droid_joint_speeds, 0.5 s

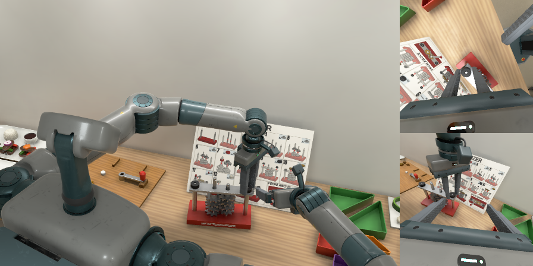R joints 93 77 -97 128 -112 32 -156, 608 -274 228, 65 53 -54, 63 -78 0, 128. L joints 96 -8 -98 60 -80 86 148, 652 -151 149, 0 0 -100, -99 16 0, 38. Torso joints 733. Base. Camera -460 -565 1169, 73 39 -57, 49 -87 2

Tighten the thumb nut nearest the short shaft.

[0.00, 0.00, 0.00, 0.00, 0.00, 0.00, 0.00, 0.00, 0.00, 0.00, 0.00, 0.00, 0.01, 0.00, 0.15, 0.70, 0.000, 0.000, 0.000, 0.000]
